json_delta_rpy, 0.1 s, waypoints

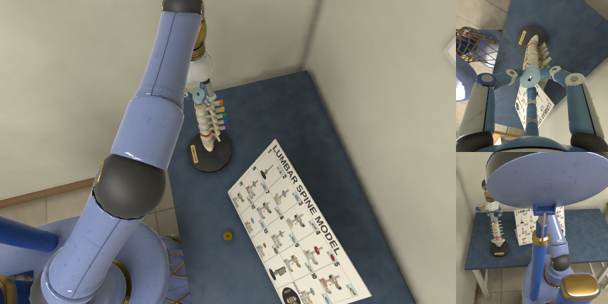R 414 378 358, 0 0 -100, 100 -6 0, 34, tips 0 -26 147, 21 12 146, -21 12 146. Base. Camera 389 -92 1001, 8 41 -91, 97 -25 -3

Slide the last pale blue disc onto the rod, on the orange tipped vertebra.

{"arm": {"position": {"x": 0.1, "y": 0.2, "z": -5.3}, "rotation": {"roll": -0.2, "pitch": -0.4, "yaw": 0.4}, "grip": 0.13, "thumb": {"thumb_x": 0.0, "thumb_y": 10.0, "thumb_z": -3.9}, "index": {"index_x": -6.2, "index_y": -6.7, "index_z": -3.0}, "middle": {"middle_x": 6.2, "middle_y": -6.7, "middle_z": -3.0}}, "base": {"forward": -0.6, "left": -0.2, "turn_left": 0.0}}
